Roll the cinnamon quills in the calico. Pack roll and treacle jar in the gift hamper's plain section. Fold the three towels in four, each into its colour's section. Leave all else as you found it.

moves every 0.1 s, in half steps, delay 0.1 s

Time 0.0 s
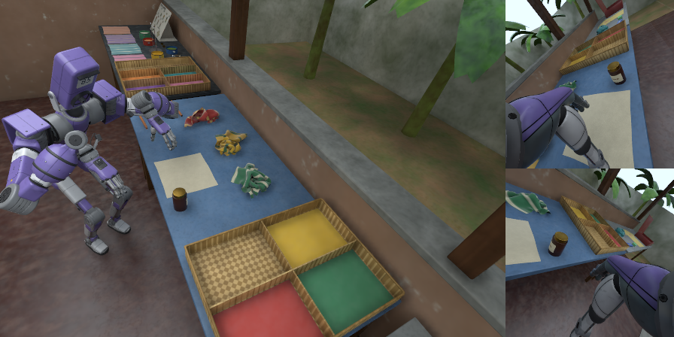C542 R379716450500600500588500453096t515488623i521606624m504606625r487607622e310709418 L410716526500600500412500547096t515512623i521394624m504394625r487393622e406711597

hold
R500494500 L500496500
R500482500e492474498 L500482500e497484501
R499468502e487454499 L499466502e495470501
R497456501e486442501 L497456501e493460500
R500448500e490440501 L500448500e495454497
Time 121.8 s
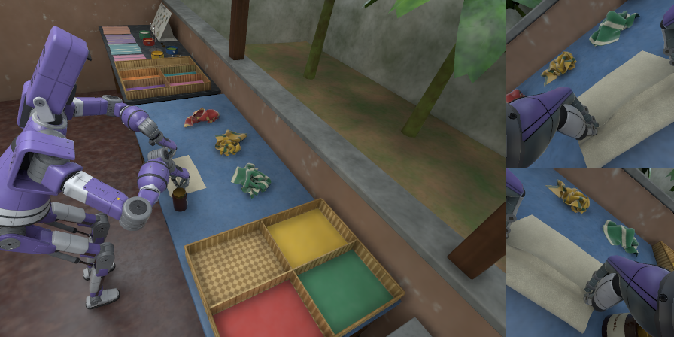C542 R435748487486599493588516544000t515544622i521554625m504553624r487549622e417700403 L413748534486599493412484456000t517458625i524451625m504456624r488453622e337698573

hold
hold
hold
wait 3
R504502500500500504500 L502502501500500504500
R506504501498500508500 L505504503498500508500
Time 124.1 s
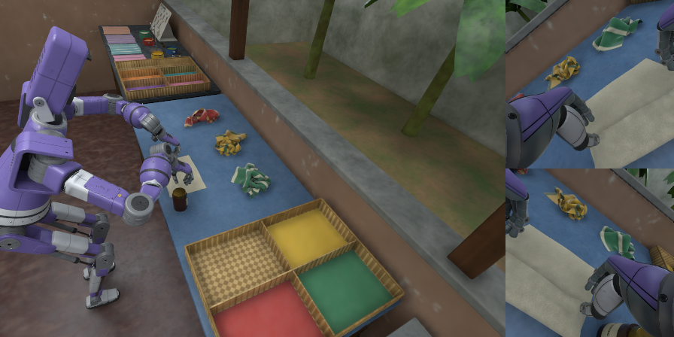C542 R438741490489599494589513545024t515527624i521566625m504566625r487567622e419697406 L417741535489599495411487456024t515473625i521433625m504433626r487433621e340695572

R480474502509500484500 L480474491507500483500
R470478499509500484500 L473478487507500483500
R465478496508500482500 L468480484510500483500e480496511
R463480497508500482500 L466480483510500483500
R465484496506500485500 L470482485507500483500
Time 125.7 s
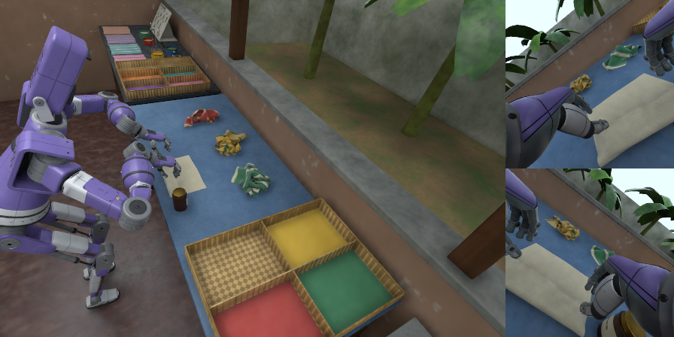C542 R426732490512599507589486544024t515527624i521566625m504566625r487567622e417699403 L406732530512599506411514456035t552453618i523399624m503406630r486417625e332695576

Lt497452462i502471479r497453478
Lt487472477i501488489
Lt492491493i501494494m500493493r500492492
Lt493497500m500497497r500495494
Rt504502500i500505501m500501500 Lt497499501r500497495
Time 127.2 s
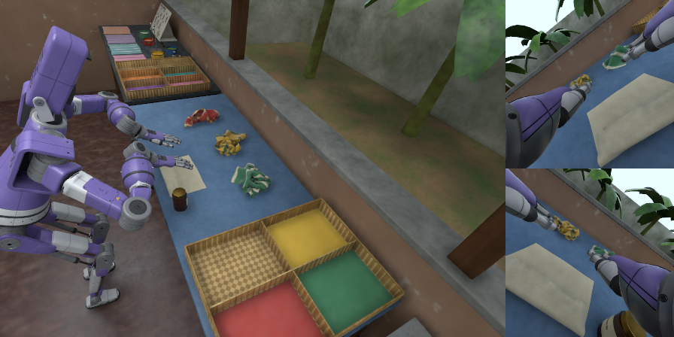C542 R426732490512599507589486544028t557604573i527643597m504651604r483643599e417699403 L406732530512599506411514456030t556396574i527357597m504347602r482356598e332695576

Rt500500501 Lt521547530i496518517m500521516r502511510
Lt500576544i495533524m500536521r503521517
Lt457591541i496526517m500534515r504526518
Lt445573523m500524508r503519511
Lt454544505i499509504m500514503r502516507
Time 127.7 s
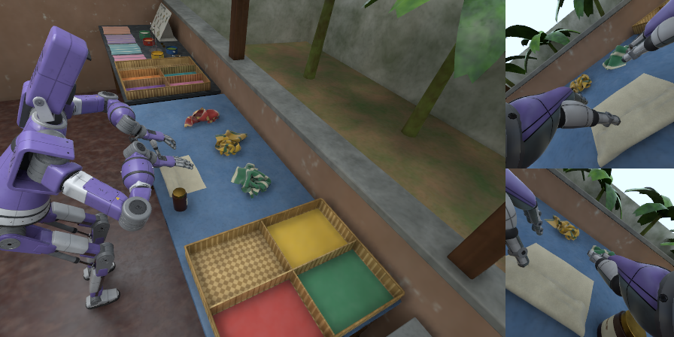C542 R426732490512599507589486544029t556604574i527643596m505653602r482645598e417699403 L406732530512599506411514456080t551481624i521388622m504384624r486379616e332695576

Rt499500500 Lt478520497r501511504
Lt490508497
Rt503498501i500498502
Rt519481511i498491510m499494506r500498502
Rt522453529i496481518m499479516r502489510 Lt499501500
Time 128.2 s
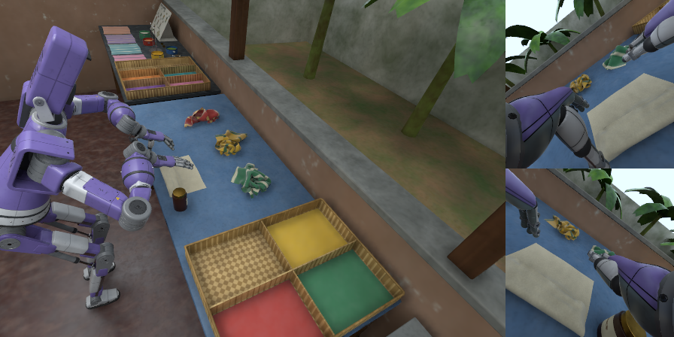C542 R426732490512599507589486544030t557603575i527642598m505653602r482645598e417699403 L406732530512599506411514456096t516512623i521394624m505394626r487393622e332695576

Rt500424544i495471522m499469520r504476519
Rt457409540i496473517m500468515r504469520
Rt445427523m500476509r503479512
Rt456461507i499490505m500484504r502485506
Rt481480497i500496502m500491501r501493502
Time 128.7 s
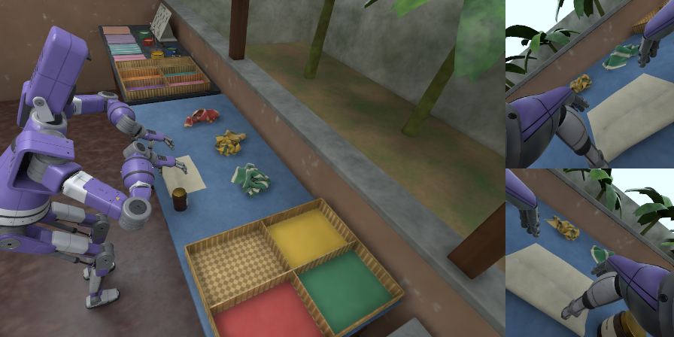C542 R426732490512599507589486544096t532500626i521609622m504613625r487613620e417699403 L406732530512599506411514456096t515513623i521394624m505394626r487393622e332695576

Rt489492497m500495500
R508502502t493502500i500492502m500493500r500493501 L505502503t500495501i500505501m499505499r500505500
R520506509499500502500 L518506508499500502500
R536512518498500503500t498508501i500489501m500491500r500490500 L536512518498500503500t500491501i500508501m500509500r500509500
R555518530497500505500i500495500m500488500r500488500e508492521 L556518528497500505500t500493500i500507500m500511500r500512500
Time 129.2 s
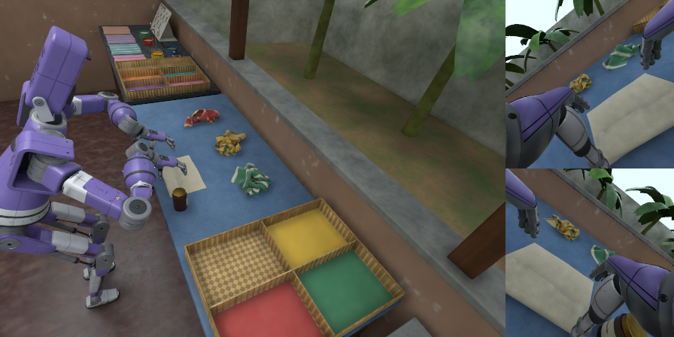C542 R429733491511599506589487544091t515494625i521600626m504602625r488603622e417699403 L409733531512599506411513456094t515508624i521399625m504398625r487398622e332695576

R568524535496500507500t500508500i500492500m500488500r500488500 L568524535496500507500t500490500i500509500m500513500r500512500
R577528536495500509500t500510500i500490500m500488500r500488500 L575528539495500509500t499487500i500511500m500512500r500512500e533494487
R570528534498500508500t500510500i500489500m500488500r500488500 L569530536496500507500t499486500i500512500m500512500r500512500e534496485
R557526529499500506500t500510500i500489500m500488500r500488500 L557526529497500505500t500487500i500512500m500512500r500512500
R543528521t500510500i500489500m500493500r500494500 L543528521498500503500t500489500i500511500m500510500r500510500
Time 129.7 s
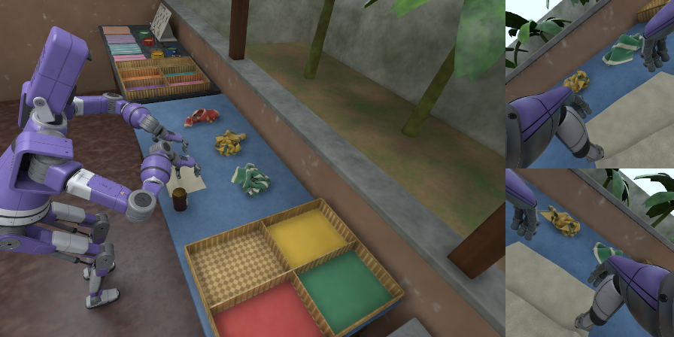C542 R446740500504600502589495545062t515507625i521585626m504583625r488583622e419698411 L426740540504600502411505455059t515490624i521416626m504417625r487416622e339695573

R525528512499500502500t500510500i500495500m500495500r500495500 L527526513t501494500i500503500m500501500r500504500
R516528509i500495500m500496500r500496500 L518528508500500500500t500501500i500501500m500501500
R511526509t500504499i500496499m500496499 L513528505t500498500i500503500m500502500r500502500
R510526506500500500500t500499500i500498500m500498500r500499500 L510526506500500500500t500496500i500505500m500503500
R509526505t500502500i500498500r500499500 L509524505t500499500i500502500m500501500
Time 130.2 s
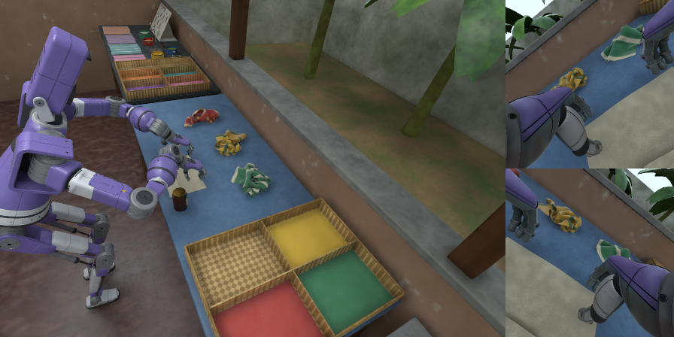C542 R452747503502600501589497545041t515518624i521574625m504575625r488575622e419701416 L432747543503600501411503455045t515484624i521423626m504424625r487424622e343697570

R507520504t501508499i500496500m500498500 L507520504500500500500t500497500i500502500m500501500
R505514503t500502500i500499500m500499500 L503516502t499500500i501500500
R504508500i500501500m500501500 L502510501t500499500
Rm500501500
Rm500501500
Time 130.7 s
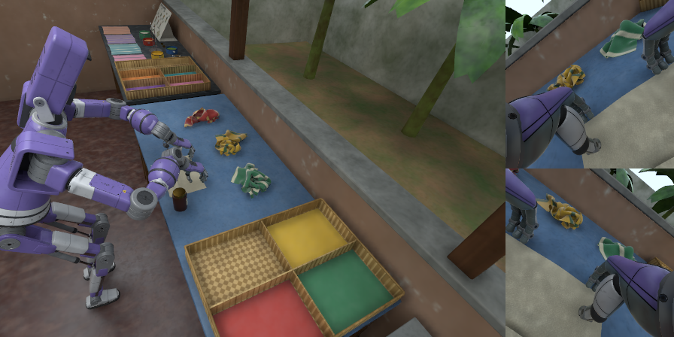C542 R454751504502600501589498545039t515520625i521574625m504574625r488575622e418703417 L434751544502600501411503455040t515481624i521425626m504425625r487425622e343699568

Li499500500
hold
R500502500 L500502500
R498506499 L498504499
R496510500e500496500 L498508499499500502500
R496512500499500502500 L497512498
R498512499 L497514498
R498512499 L497514498
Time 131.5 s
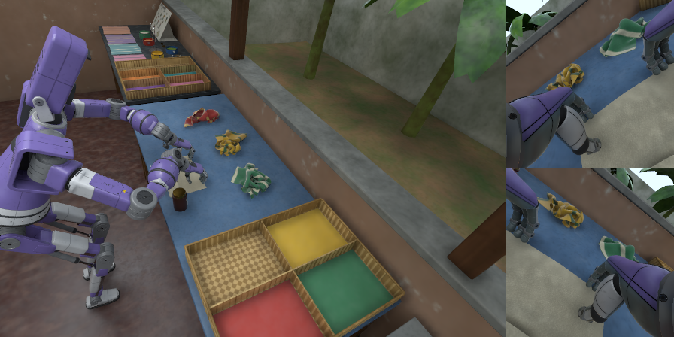C542 R453753504502600501589498545039t515520625i521574625m504574625r488575622e418702417 L433753544502600501410502455040t515481624i521425626m504425625r487425622e343700568

R498508499 L498506499
hold
Rt500499500
Lt500501500
hold
Rt500501500i500499500r500496500 Lt501500500i500501500r500504500
Rt501506499i500496499m500498499r500494500 L498504499t501494500i500504500m500501500r500506500
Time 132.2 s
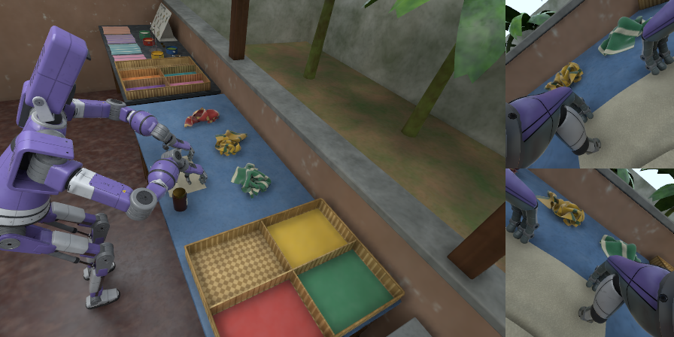C542 R453754503501600501589498545039t515520624i521574625m504574625r488575622e418703417 L433754543502600501410502456040t515480624i521425626m504425625r487425622e343700568

R499504497t501513498i500493499m500497499 Lt501486497i500509498m500504499
R498504496t502521495i500489498m500494499 L496504500t502476494i500514497m500507498r500503500
R496504495t501518495i500490498m500494499r500498500 L496504500t503472491i500516496m500510498r500503500
R495502497t501517495i500490498m500493499r500497500 L494500499t502481494r500504500
R494500499t501512496i500491498m500493499r500495500 L495500497t501490497i500508498m500507499r500505500
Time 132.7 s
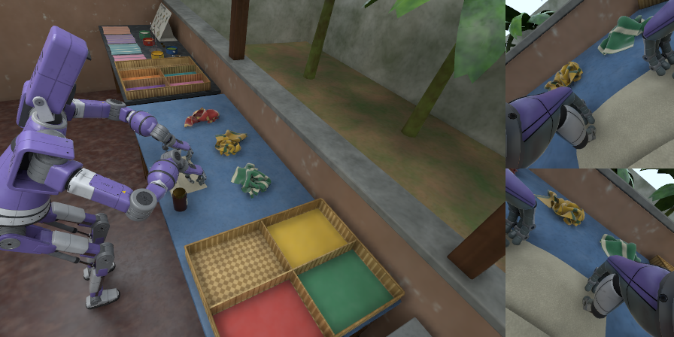C542 R452755503501600501589498545010t516540620i521562623m504568624r488568622e418703416 L432755543502600501410502455002t517454618i521442622m504434623r487432622e342701568

R494500499t499486506i500505503m500500502r500499500 L497500498t498520507i500492503m500497502r500501500
R497500498t498483506i500508503m500502502r500497500 L497500498t498517507r500502500
R498500499501500498500t499491504i500503501m500502501r500496500 Lt499509505i500497502m500498502r500504500
R498502499t499494502i500502501m500498501r500499500 L498502499t499506502i500498501m500500501r500501500
Lt500501500m500500501r500502500
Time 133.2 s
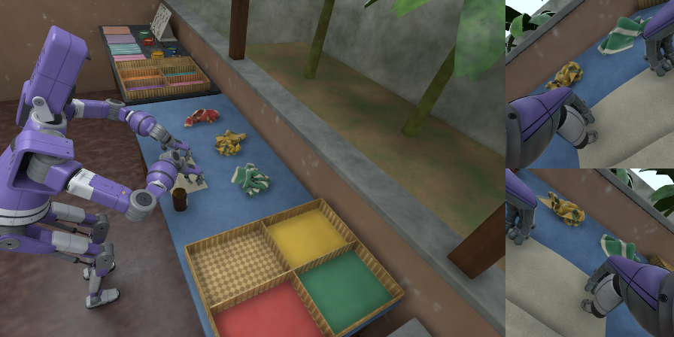C542 R451754502502600501589497545015t515534623i521563625m504566625r488563622e417703415 L431754542502600501411502455015t515466624i521437625m504434625r488438622e342701568

R500504500 Lt500496499i500502499m500501499r500503500
Rt500495501 Lt500497500i500501500m500501500
Rt500494501
hold
R500502500499500502500t499492501i500502500m500502500r500502500 L502500501t500501500r500499500
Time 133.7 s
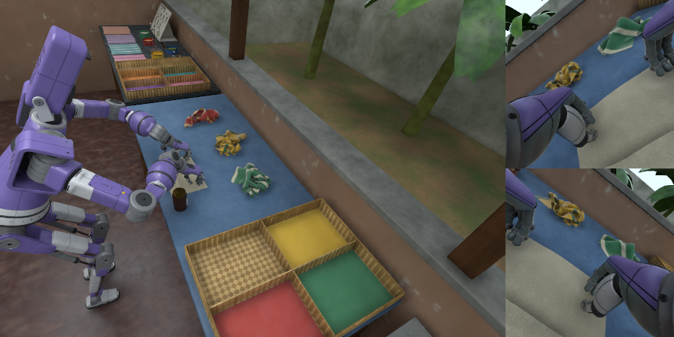C542 R451754502502600501589497545016t515532624i521564626m504564626r488564622e418703415 L431754542502600501411502455012t515464623i521438625m504435625r488440622e342701568

R502498501498500503500t499491501 L503496502499500502500t500503500i500499500r500497500
R503492502498500503500t499490501i500503500m500504500r500503500 L505490503498500503500t500508501i500496500m500498500r500493500
R504488505498500503500t500493500 L505488503498500503500t500509501i500495500r500493500
R507488504497500505500t501498500i500504500m500504500r500504500 L507490504500500504500t500508501i500495501m500497500r500494500
R508494502t501501500 L507496504500500504500t500506500i500495500m500496500r500495500
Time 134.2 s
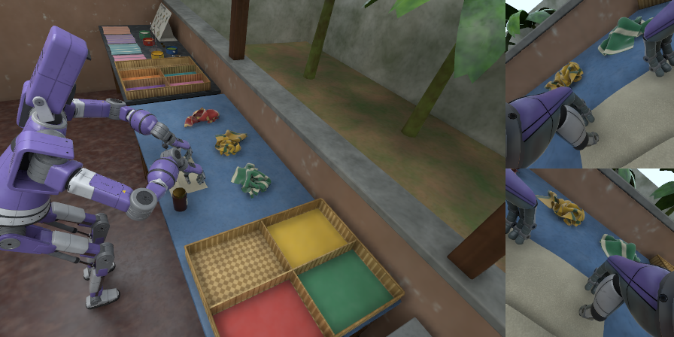C542 R452752503499600500589501545030t514521625i521567626m504567626r488568622e418702416 L432752543500600500410499455022t515471624i521434625m504433625r487434622e343700568

R508498502498500503500t500500499i500505500m500504500r500504500 L510498503498500503500t500505500r500496500
R507500504i500504500m500504500r500504500 L510498503498500503500t500505500i500495500m500495500r500495500e510490499
R507498504t500498500i500504500 L507498504i500497500m500497500r500497500
R505500503499498502500t500496500i500504500m500504500r500504500 L505500503t500505500i500495500m500495500r500495500
R503502502 L503502502
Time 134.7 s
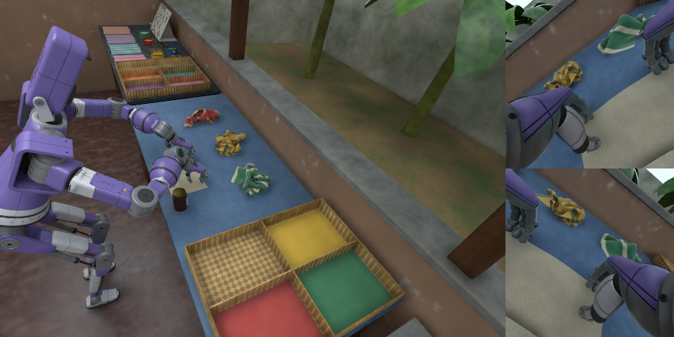C542 R454752503497600498589504545037t515521624i521573626m504573626r488573622e419701418 L434752544496600499411496456035t515478624i521428625m504428625r487427622e345698568

R502506501t500498500 L502506501
R500508500 L500510500
R500510500 L500510500
R500508500 L500508500
R500504500
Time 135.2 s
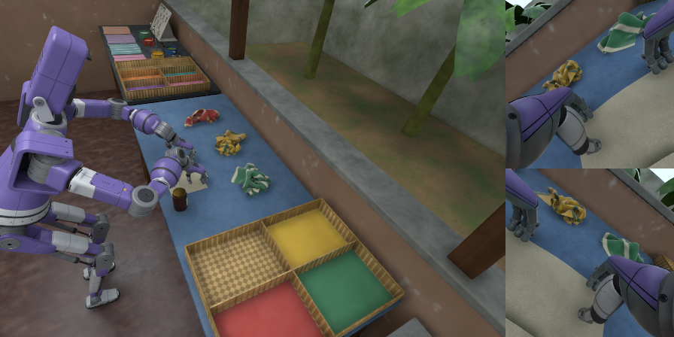C542 R454754504496600498589504545042t515518624i521575626m504575626r488576622e419702419 L434754544497600499411496455042t515481624i521425625m504424625r487424622e345698567

R500502500
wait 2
Rt500501500i500499500m500499500r500499500 Lt500499500i500501500m500501500r500501500
Ri500498500 L498500499499500502500
Rt500503500r500495500 Lt500498500i500499500m501500500r500504500
R498502499t501507499i500496499m500498499r500494500 Lt501494499i500502500m500501500r500505500
Rt500501500i500499500m500499500r500497500 L498502499t500499500i500501500r500502500
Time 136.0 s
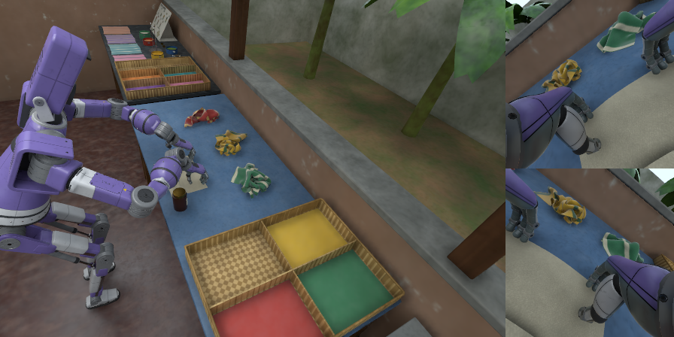C542 R454754504496600498589504545039t515520624i521574625m504574625r488573622e419702419 L434754544496600498411496455040t515480624i521425625m504425625r487426622e345699567

R497502498t500504500i500497500m500498500r500496500 L497502498t500498500r500503500
R497500498t500499500i500500501r500501500 L497502498t500493499i500504500m500503500
R497502498t500502500i500499500m500499500r500498500 L497502498t500499500i500503500m500503500r500501500
R497502498t500507499i500496499m500498499r500497500 L497502498t500495499i500503500m500502500r500502500
R497502498501500503500t500499500i500498500m500499500r500499500 L497502498t500502501m500501500r500500499
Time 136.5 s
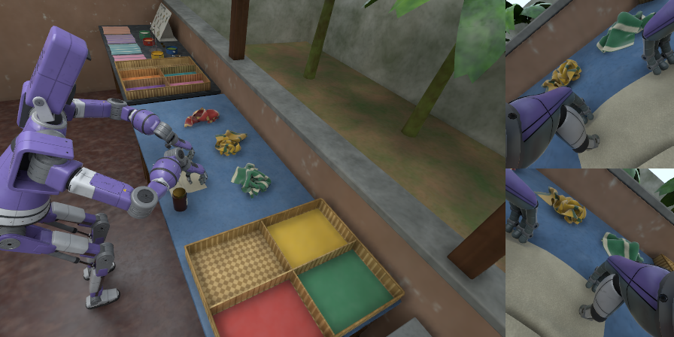C542 R453754503497600498589504545033t515523624i521572626m504572625r488569622e418702418 L433754543496600498411496456031t515474624i521429625m504428625r487430622e345699567

R497502498t500504500i500496500m500498500r500497500 L497502498t500501500r500503500
Rt500498501i500500501m500500501r500502500 L496502500499500502500t500495499i500504499m500502499r500503500
R498502499t500501500i500499500r500498500 Lt500500501i500502500m500503500r500500501
R498502499t500499500m500498500r500502500 Lt500495500i500502500m500501500r500501500
Rm500497500 Lt500503501i500499501r500498500
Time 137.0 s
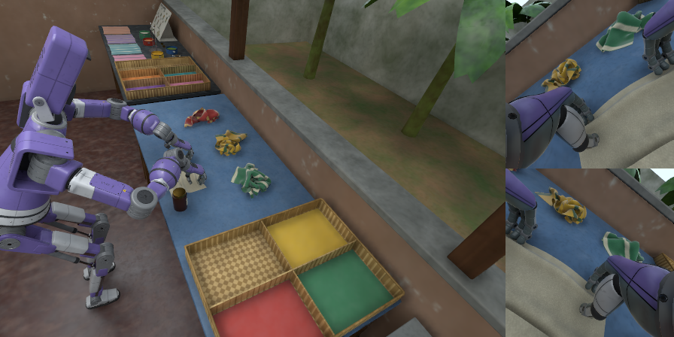C542 R452754503496600499589505545029t515526624i521569626m504571625r488567622e418702418 L432754543496600498411495456027t515473624i521432625m504431625r487432622e344699568

Li500500501m500501501
Rt500501500i500499500m500499500r500498500 Lt500501500i500499500m500499500r500501500
Rt500505499i500497499r500495500 L500502500t500494499i500501500m500501500r500504500
Rt500501500i500499500m500499500r500497500 Lt500499500m500502500r500501500
Rr500501500 Lt500501500
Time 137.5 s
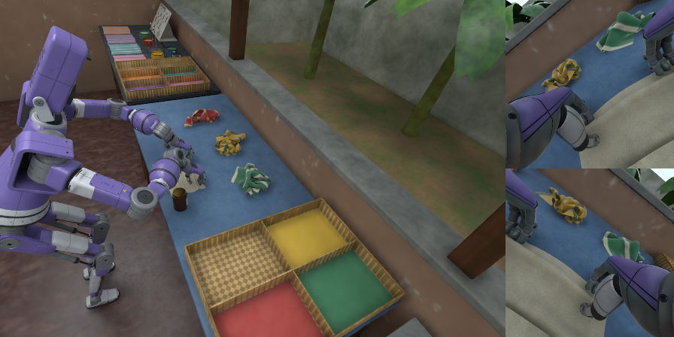C542 R452754503495600498589505545024t515528624i521567625m504568625r488566622e418702418 L432754543496600498411495456025t515471624i521432625m504431625r487434622e344699568

hold
hold
R500502500499500497500r500500499 L499502497501500498500i500501500
R498502499500500496500r500499500 L499502497502500497500t500499500m500501500r500501500
R497502498502500497500t500504500i500498500m500499500r500495500 L497502498503500495500t500496500i500501500r500505500
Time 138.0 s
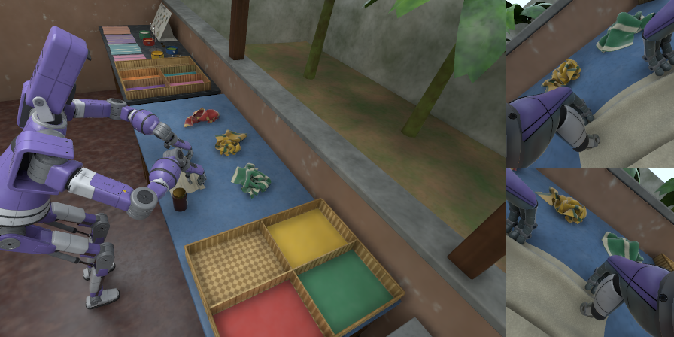C542 R452754503497600498589503545025t515527624i521567625m504567625r488567621e418703417 L432754543497600499410497456025t515473624i521433625m504433625r487433622e344699568

R498502499503500495500t501508498i500496499m500498499 L497502501503500495500t500499500m500502500r500502500
R498502499t501512497i500493498m500497499r500496500 L497502501t500498500m500501500r500505500
R497500501t500498500i500500501m500500501r500499500 Lt500494498i500504499m500502499
R498498499t500499501i500501501m500500501r500499500 L498500499t500498500i500503500m500502500r500501500
R497498498t500502500i500499500m500499500r500499500 L497500498t500497500i500501500m500501500r500501500
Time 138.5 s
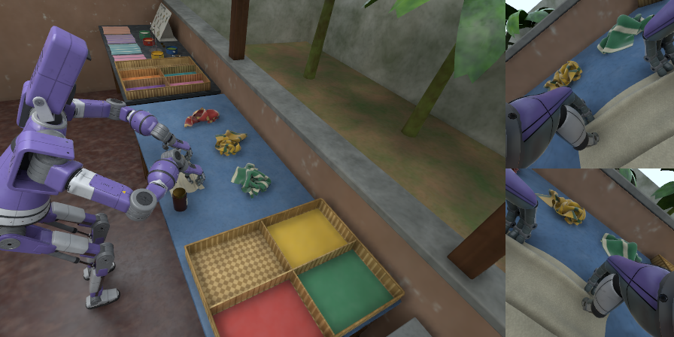C542 R451754503500600500589501545017t515532623i521564625m504565625r488562622e418703416 L432754543499600500410499455017t515468623i521436625m504435625r487438622e343700568

R497500498t501510498i500494498m500496499r500498500 L495500497t500495499i500502500m500502500r500501500
R496502500t499498501i500498500m500498500r500499500 Lt501493498i500503499m500502499r500503500
R497502498t499495501i500502501m500501500r500498500 L497502498501500498500t500500501i500503501m500504501r500501500
R495500497t499499501i500500501m500499500r500497500 L497502498t500501502i500502501m500504501r500502500
R495500497t500501501i500498501m500496501r500499500 L495500497i500502501
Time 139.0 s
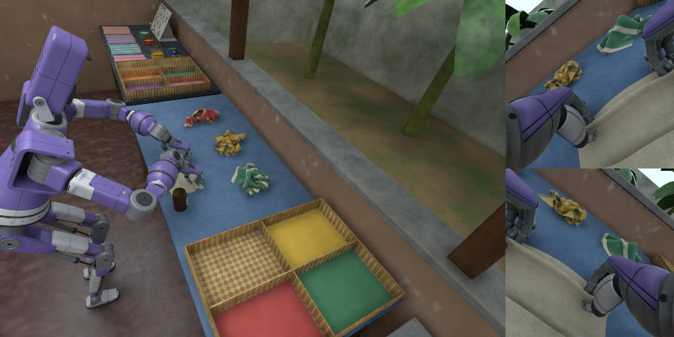C542 R451754502500600500589501545014t515533624i521562625m504564625r488560622e418703416 L431754542500600501410501456011t515465623i521439625m504439625r487440622e342700568

Rt500502500i500499500m500499500r500498500 L495502497t500498499m500501499r500505500
R497502498501500498500t500499501i500499500m500499500 L497502498t500492498i500505499m500503499r500506500
R497502498t500503500i500496500m500495500r500497500 L496502500t501488496i500507497m500504498
R497502498t500503499i500497499m500498499r500496500 L496502500t501489497i500507498m500504499
R497502498t501508498i500494499m500497499
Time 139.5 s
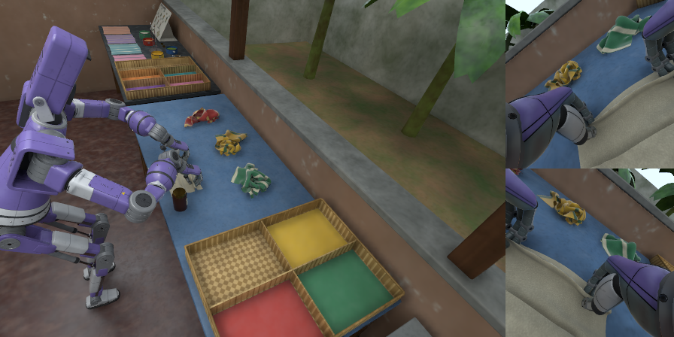C542 R450754502500600500589499545007t515536624i521559626m504559626r488557622e417704415 L429754542500600501410500456000t516458622i521444624m504444624r487446622e342700569

Rt501512496i500493497m500496498r500496500 L500500500
R500500500 Lt501494498i500505499m500501500r500501500
Lm500502500
Lt501493497i500505498
Li499505498r500501500
hold
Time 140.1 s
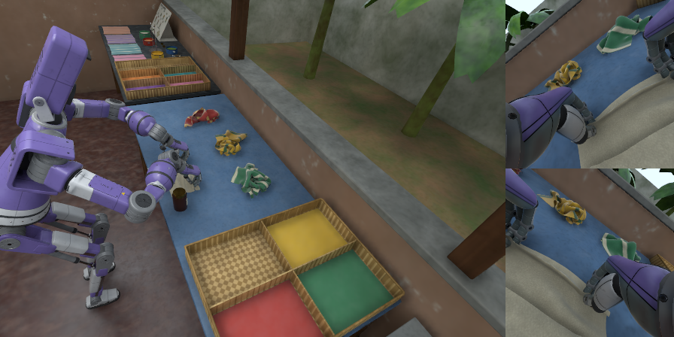C542 R449754501500600500589500545000t516543622i521556624m504555623r488552622e417704415 L429754542500600501410500456000t516457622i520444625m504446624r487448622e341700569

hold
Li500506498
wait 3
L498500499
hold
hold
R498498499 L500498500
R498494499 L498496499501500498500
R497490498501500498500 L497490498502500497500
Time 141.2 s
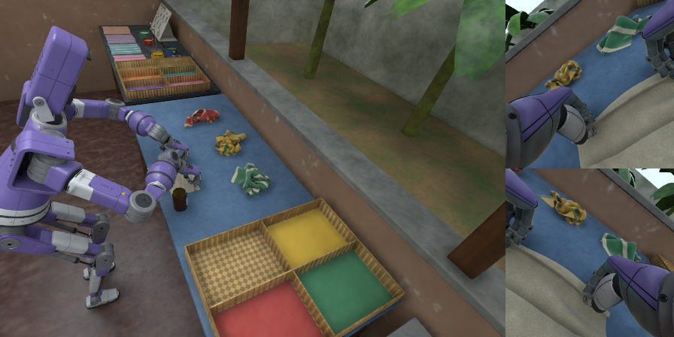C542 R449754501500600500589500545000t516543622i521556624m504555623r488552622e417704415 L429754542500600501410500456000t516457622i521444625m504446624r487448622e341700569

R495486497502500497500e502492492 L495486497500500496500
R493484496503500495500e503492490 L495484497500500496500
R495482497503500495500e503494490 L495484497502500497500
R495486497502500497500e501496494 L495484497503500495500
R495486497502500497500 L497484498
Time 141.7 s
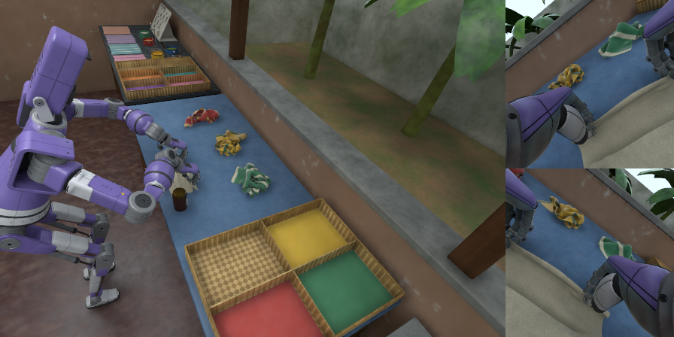C542 R448750501504600502589496545000t516543622i521556624m504555623r488552622e418703413 L428751541504600502410504456000t516457622i521444625m504446624r487448622e340700570

R497490498502500497500 L497490498502500497500
R498494499 L497494498
R498496499
hold
hold
